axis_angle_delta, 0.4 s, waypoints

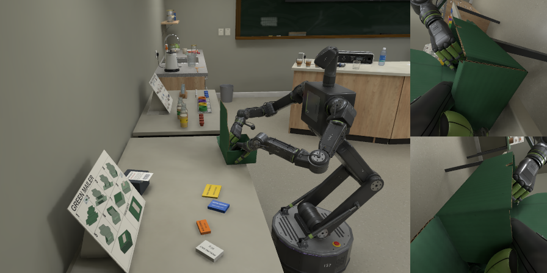R 542 -140 815, 63 2 -78, 1 100 4, 0, tips 14 33 122, 18 45 121, 5 45 124, -12 46 121, -27 87 110. L 545 95 823, 56 -6 -82, 2 100 -6, 10, tips 14 -35 125, 21 -59 124, 4 -62 124, -12 -59 122, -28 -61 109. Base. Camera 895 1636 1610, -11 -92 -38, -99 12 -1

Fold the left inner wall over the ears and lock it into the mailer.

right position: -0.2 0.0 -1.1; rotation: -0.05 1.00 -0.06 0.9; thumb: 0.5 2.6 -1.2; index: 0.2 -1.0 -0.5; middle: 0.0 -0.9 -0.5; ring: 0.0 -0.4 -0.2; little: 0.0 0.1 -0.1
left position: 0.0 0.2 -2.2; rotation: 0.80 -0.60 0.06 1.3; gripper: 2.7; thumb: 0.1 1.1 -0.1; index: 0.0 -0.7 0.1; middle: 0.0 -0.5 0.1; ring: 0.0 -0.8 0.0; little: 0.0 -0.8 0.0
base: 0.0 0.0 0.0
